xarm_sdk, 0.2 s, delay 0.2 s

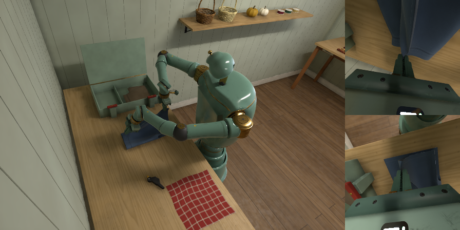R 345 -210 112, -9 0 -100, -14 99 1, 3. L 634 -95 76, 44 -13 -89, -10 98 -20, 4. Base. Camera 725 778 1103, -29 -65 -70, -94 32 10
right.set_servo_cartesian([345.3, -210.4, 112.5, 179.6, -4.9, -171.8])
right.set_gripper_position(21)
left.set_servo_cartesian([634.4, -94.6, 75.9, -167.5, 24.8, -169.0])
left.set_gripper_position(28)
base.move(0.0, 0.0, 0.0)

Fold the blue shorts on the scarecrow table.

right.set_servo_cartesian([348.3, -234.0, 56.8, 179.9, -4.8, -171.8])
right.set_gripper_position(40)
left.set_servo_cartesian([636.3, -107.7, 44.9, -165.2, 24.9, -168.8])
left.set_gripper_position(0)
